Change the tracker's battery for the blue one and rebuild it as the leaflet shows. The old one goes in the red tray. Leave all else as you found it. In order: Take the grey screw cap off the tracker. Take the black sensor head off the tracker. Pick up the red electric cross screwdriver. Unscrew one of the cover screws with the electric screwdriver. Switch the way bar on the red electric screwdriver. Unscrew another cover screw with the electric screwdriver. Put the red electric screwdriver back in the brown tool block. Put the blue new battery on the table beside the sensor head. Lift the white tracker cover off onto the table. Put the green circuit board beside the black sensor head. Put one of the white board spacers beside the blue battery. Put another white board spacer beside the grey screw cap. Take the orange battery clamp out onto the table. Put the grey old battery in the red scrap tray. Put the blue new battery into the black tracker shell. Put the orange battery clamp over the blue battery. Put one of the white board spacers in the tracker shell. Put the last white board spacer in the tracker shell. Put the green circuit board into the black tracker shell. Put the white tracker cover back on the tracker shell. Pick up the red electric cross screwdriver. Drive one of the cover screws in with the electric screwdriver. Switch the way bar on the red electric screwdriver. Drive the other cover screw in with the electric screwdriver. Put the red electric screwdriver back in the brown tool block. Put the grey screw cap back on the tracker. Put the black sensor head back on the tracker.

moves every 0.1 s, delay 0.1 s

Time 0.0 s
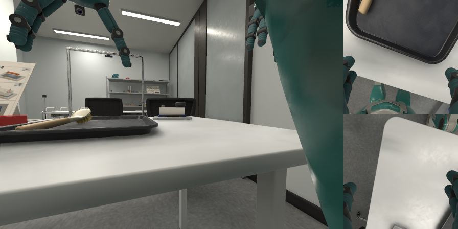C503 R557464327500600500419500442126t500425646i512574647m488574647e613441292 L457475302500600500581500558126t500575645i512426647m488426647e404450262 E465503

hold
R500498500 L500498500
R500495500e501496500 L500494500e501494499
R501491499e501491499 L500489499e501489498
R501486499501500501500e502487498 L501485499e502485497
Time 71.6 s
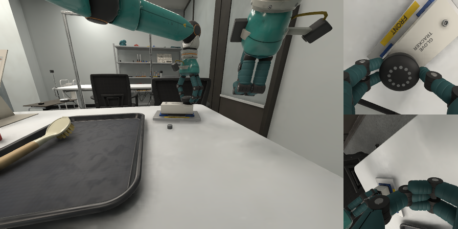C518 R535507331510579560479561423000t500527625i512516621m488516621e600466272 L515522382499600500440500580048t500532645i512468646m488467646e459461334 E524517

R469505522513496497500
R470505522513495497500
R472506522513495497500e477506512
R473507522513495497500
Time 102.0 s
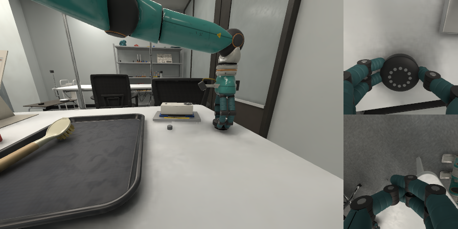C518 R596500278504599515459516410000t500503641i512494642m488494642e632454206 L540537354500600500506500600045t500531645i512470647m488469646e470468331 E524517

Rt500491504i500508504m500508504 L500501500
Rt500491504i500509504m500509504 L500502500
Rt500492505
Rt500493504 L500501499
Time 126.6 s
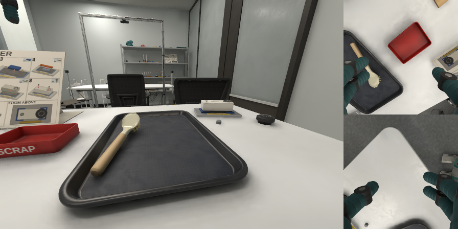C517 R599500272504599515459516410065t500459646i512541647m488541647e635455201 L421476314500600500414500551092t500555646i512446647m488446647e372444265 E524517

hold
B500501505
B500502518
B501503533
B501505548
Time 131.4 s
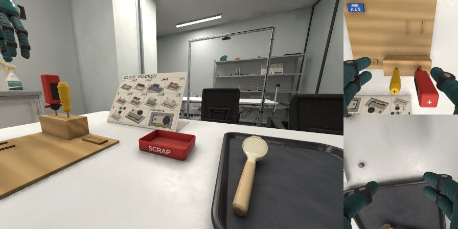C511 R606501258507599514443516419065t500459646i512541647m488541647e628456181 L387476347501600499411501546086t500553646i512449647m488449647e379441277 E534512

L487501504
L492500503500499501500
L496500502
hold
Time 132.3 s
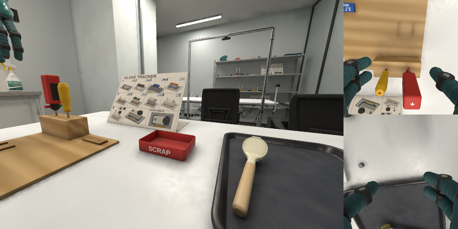C511 R606502258507599514443516419065t500459646i512541647m488541647e628456181 L382476349500600500411500546082t500550646i512451647m488451646e379441278 E534512

L501501506499511500500t500493500i500506500m500506500
L501501508500513500500t500501500i500499500m500499500
L501501509500514500500t500503500i500499500m500500501
L502501509500515500500t500503500i500498500m500499500
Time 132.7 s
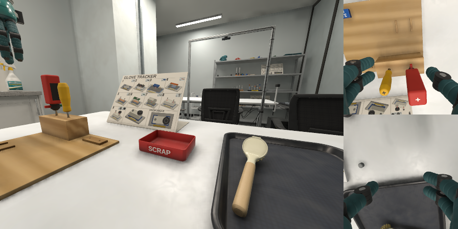C511 R606502258507599514443516419065t500459646i512541647m488541647e628456181 L383477352500600500421500562078t500548646i512453647m488453647e380441281 E534512

L502501509500515500500i500501500
L502501509500515500500t500499500i500501500
L501501509500515500500
L501501509500515500500t500495500i500503500m500503500
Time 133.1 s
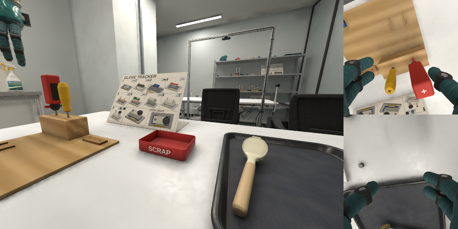C511 R606502258507599514443516419065t500459646i512541647m488541647e628456181 L383477356500600500438500578079t500549646i512453647m488453647e381442285 E534512

L501501509500515500500t500498500i500501500m500501500
L501501508500515500500t500496500i500504500m500504500
L502501508501515500500t500499500i500501500m500501500e504496505
L502502509501515500500t500497500i500503500m500503500
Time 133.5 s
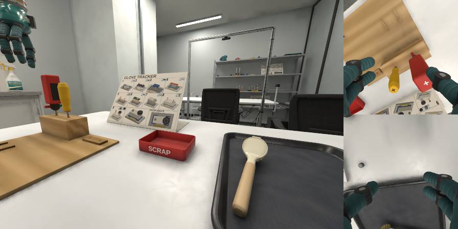C511 R606502258507599514443516419065t500459646i512541647m488541647e628457181 L384478360500600500457500590072t500545646i512456647m488456647e382441289 E534512

L501502509500514500500t500501500i500501500m500501500
L501501509500514500500t500501500i500499500m500499500
L502501509500515500500t500501500i500499500m500499500
L501501509500515500500m500499500
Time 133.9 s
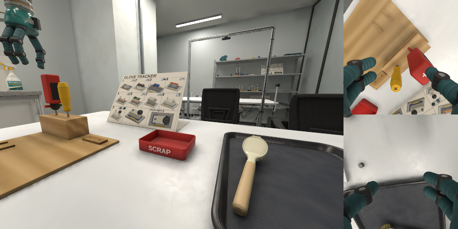C511 R606502258507599514443516419065t500459646i512541647m488541647e628456181 L385478364500600500478500598072t500545646i512456647m488456647e384441292 E534512

L501501509500515500500i500501500m500501500
L501501509500515500500t500496500i500504500m500504500
L502502509500515500500t500498500i500502500m500502500
L502502509501515500500t500495500i500504500m500504500
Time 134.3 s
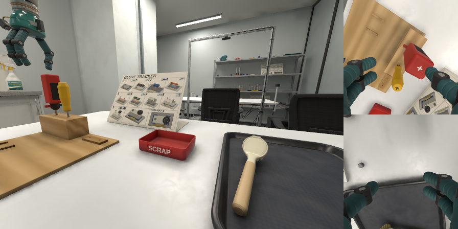C511 R606502258507599514443516419065t500459646i512541647m488541647e628456181 L385479368500600499501501600068t500543646i512458647m488458647e385441297 E534512

L501501509501515500500t500499500i500501500m500501500
L501501509500515500500i500499500
L502501509500515500500i500499500
L502501508500514500500
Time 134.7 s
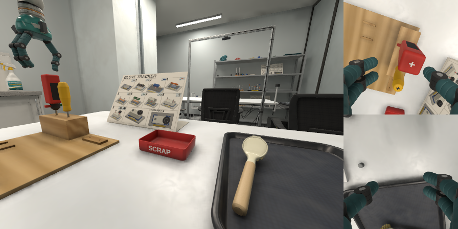C511 R606502258507599514443516419065t500459646i512541647m488541647e628456181 L386479372501600500523500597066t500542646i512459647m488459647e387442300 E534512

L501501508500514501500t500499500i500501500m500501500
L501501507500512501500
L501501505500509500500
L500500503500506500500t500496500i500503500m500503500
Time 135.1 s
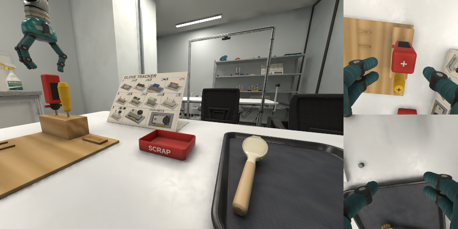C511 R606502258507599514443516419065t500459646i512541647m488541647e628456181 L387480375500600500540500592065t500541646i512459647m488460647e389443303 E534512

L500500502500503500500t500499500i500501500m500501500
hold
hold
Lt500501500
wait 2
L500502500
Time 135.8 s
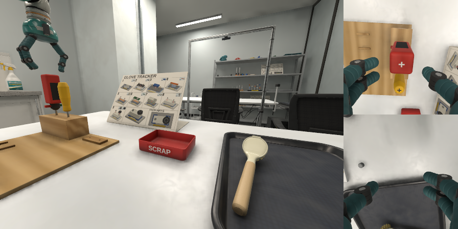C511 R606502258507599514443516419065t500459646i512541647m488541647e628456181 L387480375500600500543500590063t500540646i512460647m488461647e389443304 E534512

L501506500
L501511500
L501515500
L500517500
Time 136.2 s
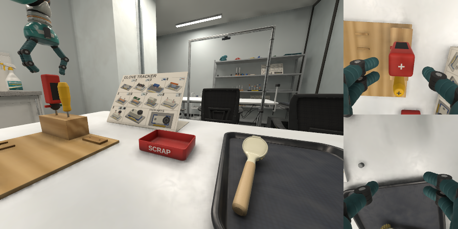C511 R606502258507599514443516419065t500459646i512541647m488541647e628456181 L387484375500600500543500590063t500540646i512460647m488461647e388443303 E534512

L500519500e496504496
L500520501501499500500
L500520501
L499520500500500500500
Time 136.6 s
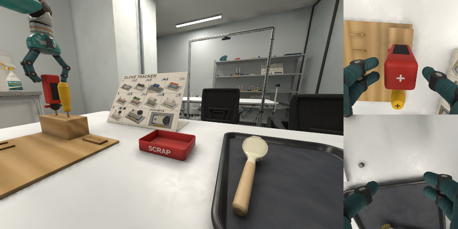C511 R606502258507599514443516419065t500459646i512541647m488541647e628456181 L387493375500600500542500591063t500540646i512460647m488461647e387444301 E534512

L500520500
L500520501
L500519501
L500516500
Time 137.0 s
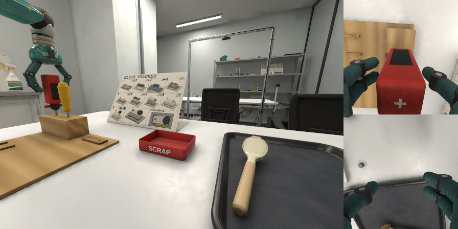C511 R606502258507599514443516419065t500459646i512541647m488541647e628456181 L387501376500600500542500591063t500540646i512460647m488461647e387444301 E534512

L500512499
L500508499
L501504499
L500502499
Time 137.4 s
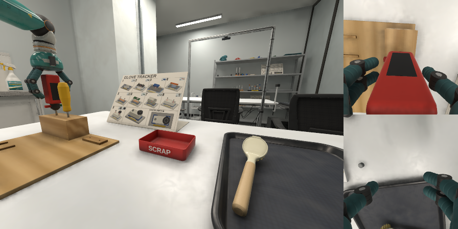C511 R606502258507599514443516419065t500459646i512541647m488541647e628456181 L387505375500600500542500591063t500540646i512460647m488461647e387444301 E534512

hold
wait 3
L501501500
hold
L500502500
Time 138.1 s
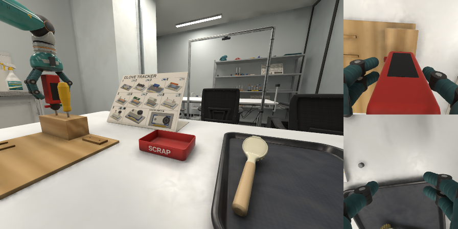C511 R606502258507599514443516419065t500459646i512541647m488541647e628456181 L387506375500600500542500591063t500540646i512460647m488461647e386444300 E534512

L500502501
hold
L500501500
L500502499
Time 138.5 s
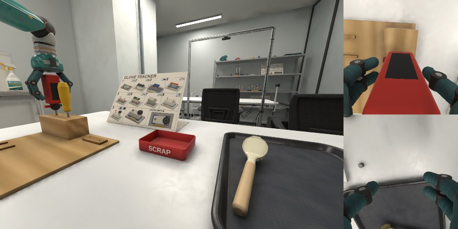C511 R606502258507599514443516419065t500459646i512541647m488541647e628456181 L387506375500600500542500591063t500540646i512460647m488461647e387444301 E534512

hold
L500502500
hold
L500502500
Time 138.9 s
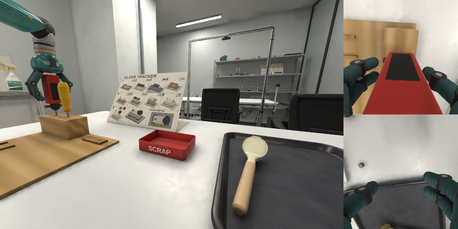C511 R606502258507599514443516419065t500459646i512541647m488541647e628456181 L387507375500600500542500591063t500540646i512460647m488461647e387444301 E534512

L500502500
L500502500
hold
L500501500
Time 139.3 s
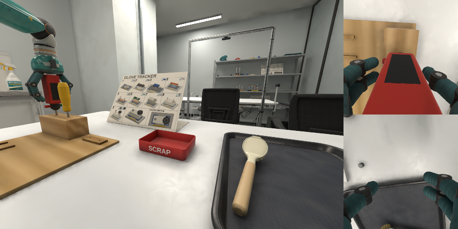C511 R606502258507599514443516419065t500459646i512541647m488541647e628456181 L387508375500600500542500591063t500540646i512460647m488461647e387444301 E534512

hold
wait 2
Lt500495500i500505500m500505500
hold
Lt500495500i500505500m500505500
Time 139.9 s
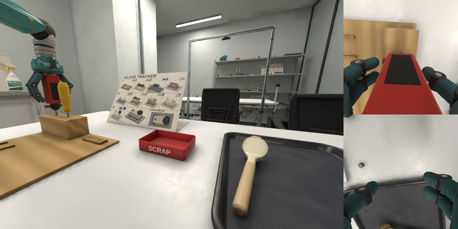C511 R606502258507599514443516419065t500459646i512541647m488541647e628456181 L387508375500600500542500591057t500537646i512463647m488464647e387444301 E534512

Lt500495500i500505500m500505500
Lt500495500i500505500m500505500
Lt500495500i500505500m500505500
Lt500494500i500505500m500505500
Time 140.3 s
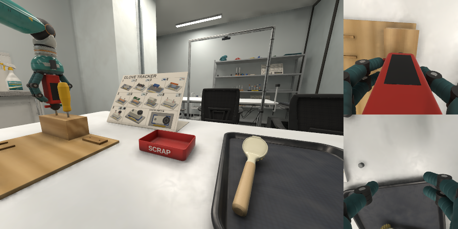C511 R606502258507599514443516419065t500459646i512541647m488541647e628456181 L387508375500600500542500591046t500532646i512469647m488469647e387444301 E534512

Lt500494500i500505500m500505500
Lt500494500i500505500m500505500
Lt500499500i500502500m500501500
Lt500488497i500508498m500509498
Lt500477492i500517495m500517495
Lt500469486i500524492m500524492
hold
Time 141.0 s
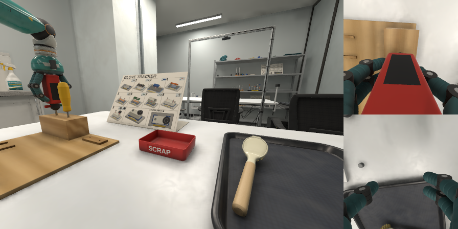C511 R606502258507599514443516419065t500459646i512541647m488541647e628456181 L387508375500600500542500591036t500526646i512473647m488473647e387444301 E534512

L500500500i500525491m500526491
L500499500t500471487
L500497500
L500493500
L500488500
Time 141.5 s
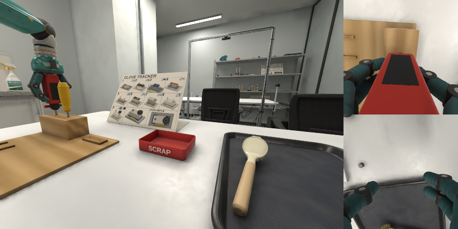C511 R606502258507599514443516419065t500459646i512541647m488541647e628456181 L387508375500600500542500591036t500525645i512473646m488473647e387444301 E534512

L501484500
L500482500
L500481500
L500482500
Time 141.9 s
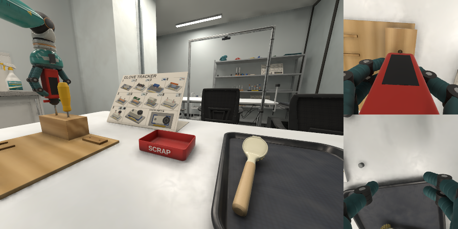C511 R606502258507599514443516419065t500459646i512541647m488541647e628456181 L387501375500600500542500591036t500525645i512473646m488473647e387443300 E534512

L500483500e500503501
L500482500
L500482500
L500483500
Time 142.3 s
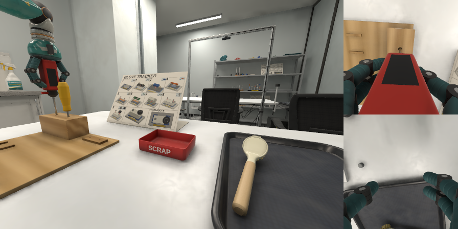C511 R606501258507599514443516419065t500459646i512541647m488541647e628456181 L387493375500600500542500591036t500525645i512473646m488473647e387444301 E534512

L500485499
L500488499
L500490500
L501494500
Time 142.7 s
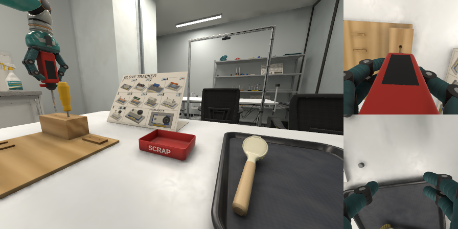C511 R606501258507599514443516419065t500459646i512541647m488541647e628456181 L387488375500600500542500591036t500525645i512473646m488473647e388443302 E534512

L501497500
hold
hold
hold
L499499496
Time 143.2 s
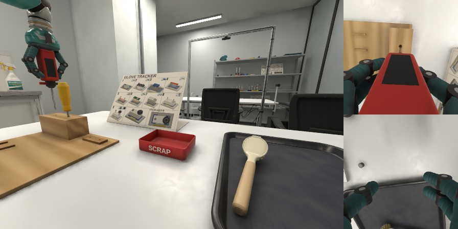C511 R606501258507599514443516419065t500459646i512541647m488541647e628456181 L387487375500600500542500591036t500525645i512473646m488473647e388443302 E534512

L497499490
L493498482
L491497476
L493496471
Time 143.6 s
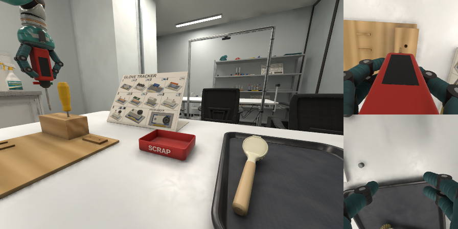C511 R606501258507599514443516419065t500459646i512541647m488541647e628456181 L384486368500600500542500591036t500525645i512473646m488473647e384442295 E534512

L496496468e488499469
L502496469
L509496473
L517495476
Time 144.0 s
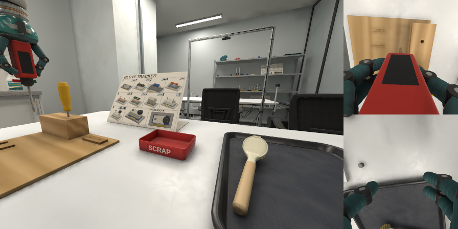C511 R606501258507599514443516419065t500459646i512541647m488541647e628456181 L385485355500600501542500591036t500525645i512473646m488473647e380441282 E534512

L524495477
L528495478e496500485
L529495480
L530495482500499499500
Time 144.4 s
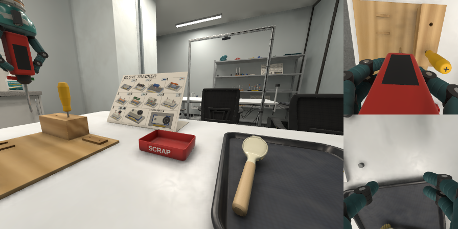C511 R606502258507599514443516419065t500459646i512541647m488541647e628456181 L396484346500600501542500591036t500525645i512473646m488473647e379440275 E534512

L532496484499497499500
L533496487499496500500e501500500
L533497490500496500500
L535497491500496499500
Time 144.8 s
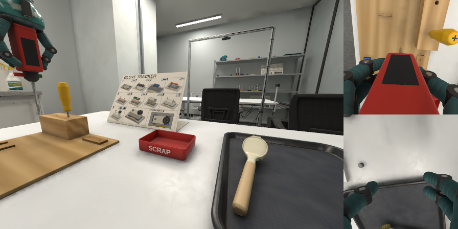C511 R606502258507599514443515419065t500459646i512541647m488541647e628457181 L410482340500600500538500593036t500525645i512473646m488473647e379440274 E534512

L535497490500496499500
L535498490500496500500
L535499491499496500500e503499515
L535499493499496499500
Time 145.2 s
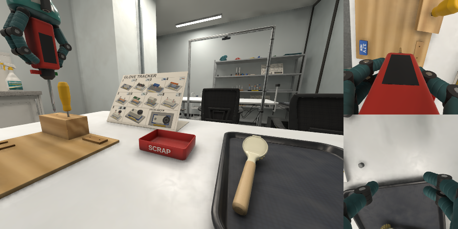C511 R606501258507599514443516419065t500459646i512541647m488541647e628456181 L426482336500600500532500595036t500525645i512473646m488473647e381438278 E534512

L532498494500496499500
L527498494500496500500
L522498494500497500500
L514498496500498499500
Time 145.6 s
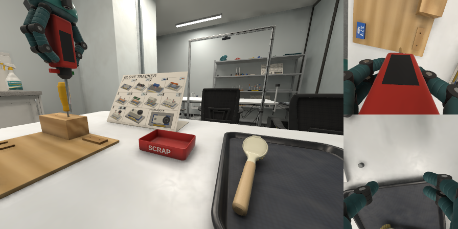C511 R606501258507599514443516419065t500459646i512541647m488541647e628456181 L438481333499600500526500597035t500525645i512473646m488473647e383437285 E534512

L508498498
L504498499
L501499499
hold
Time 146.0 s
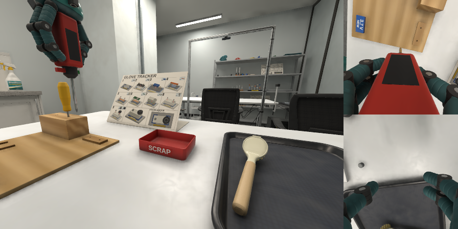C511 R606501258507599514443516419065t500459646i512541647m488541647e628456181 L440481333500600500525500597035t500525645i512473646m488473647e383437286 E534512

hold
hold
B501497497
B503492491
B504487485
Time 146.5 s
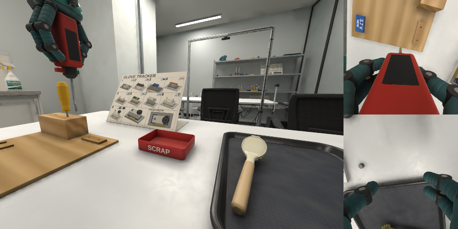C511 R607501257507599514442516420065t500459646i512541647m488541647e629456179 L442481333501600500526500596035t500525645i512473646m488473647e385437286 E534512

B506482479
B507477474
B509472470
B510469466
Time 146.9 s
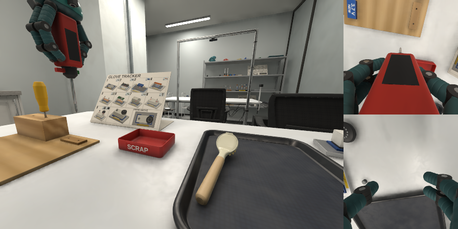C512 R609502252507599514442516420065t500459646i512541647m488541647e631457174 L443482327501600500526500597035t500525645i512473646m488473647e386438281 E534512

B510466462
B510465460
B511464459
B511463459
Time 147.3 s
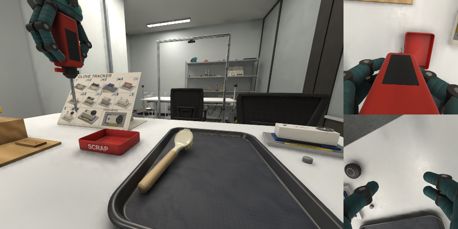C512 R611501251507599514441516420065t500459646i512541647m488541647e632456174 L446481329501600500527500596035t500525645i512473646m488473647e388437284 E534512

B511463459
B511465461
B510467462
B509470466
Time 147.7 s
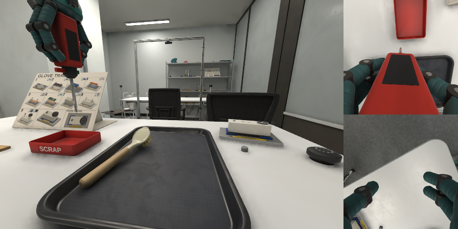C512 R610501254507599514441516421065t500459646i512541647m488541647e630455176 L446480332500600500527500596035t500525645i512473646m488473647e387436286 E534512

L499499500 B508473470
B507478475
B506483480
B504488486
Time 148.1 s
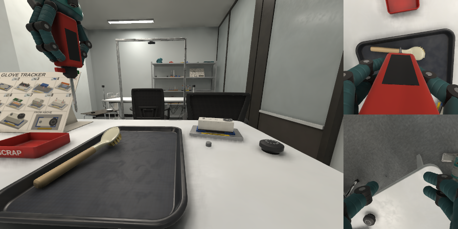C512 R607501257506599515443516419065t500459646i512541647m488541647e630456179 L441480330500600500525500597035t500525645i512473646m488473647e384436284 E534512

B502493492
hold
hold
hold
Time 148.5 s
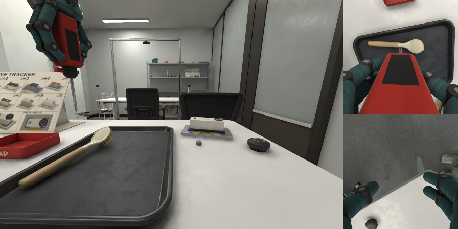C511 R605502258506599515444516418065t500459646i512541647m488541647e629457181 L438482329500600500524500597035t500525645i512473646m488473647e382437282 E534512

hold
hold
hold
hold
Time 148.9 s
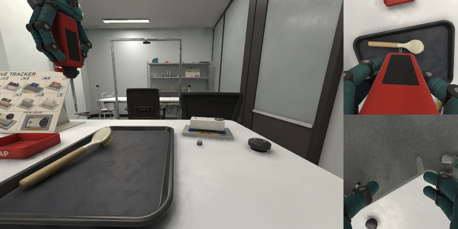C511 R606502257507599514444516418065t500459646i512541647m488541647e629457180 L438482329501600500524500597035t500525645i512473646m488473647e382437282 E534512

E499500
E488506
E468515
E452523
E453522
hold
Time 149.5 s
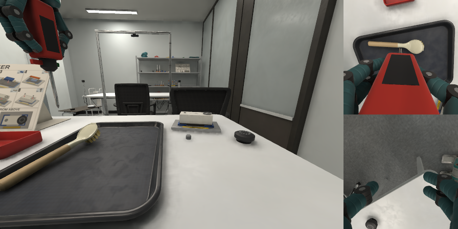C513 R603501265505599515450516415065t500459646i512541647m488541647e632456190 L431481324501600500517500599035t500525645i512473646m488473647e378437273 E527515

hold
hold
hold
hold
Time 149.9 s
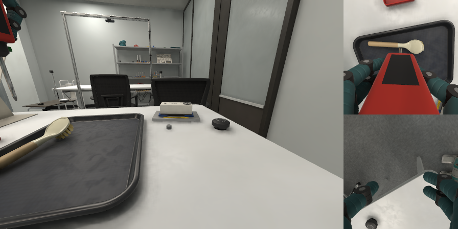C517 R596496279504599515461516409065t500459646i512541647m488541647e634451208 L418476317500600500504500600035t500525645i512473646m488473647e372431259 E522517

hold
Lt500472488m500526490
L502499501
L506499505
L511499510
L518500516
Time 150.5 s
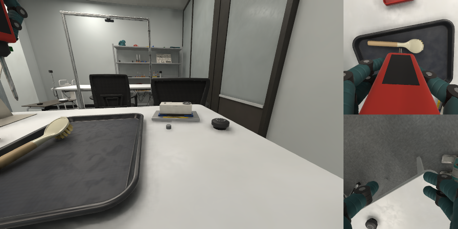C517 R596496279504599515462516409065t500459646i512541647m488541647e634451208 L419476318500600500504500600035t500525645i512473646m488473646e372432263 E522517

L523500520
L527500524
L529500526
L530500527
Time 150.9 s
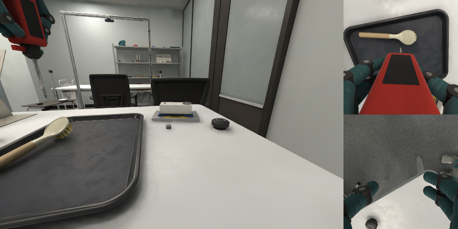C517 R596496279504599515462516409065t500459646i512541647m488541647e634451209 L430476327500600500504500600035t500525645i512473646m488473646e376435281 E522517

L530499528
L530499528
L531499527
L531499526e529514539
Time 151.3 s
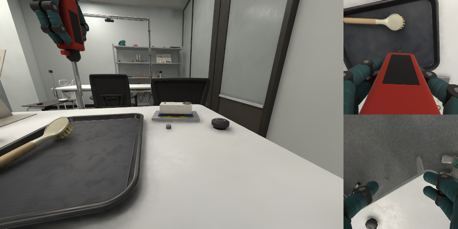C517 R596496279504599515462516409065t500459646i512541647m488541647e634451209 L443476339500600500504500600035t500525645i512473646m488473646e386444302 E522517

L531499525
L530499525e531506529
L530500525e530500524
L529500525500501500500e530494520
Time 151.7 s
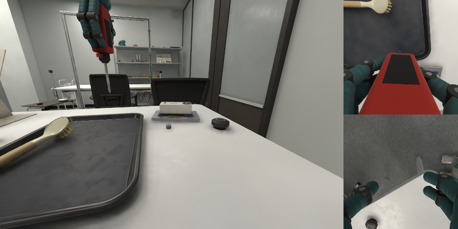C517 R596496279504599515462516409065t500459646i512541647m488541647e634451209 L456476351500600500504500600035t500525645i512473646m488473646e400447315 E522517

L528499525e529490516
L528500526e531490515
L529498526e533490514
L530500525e534491513
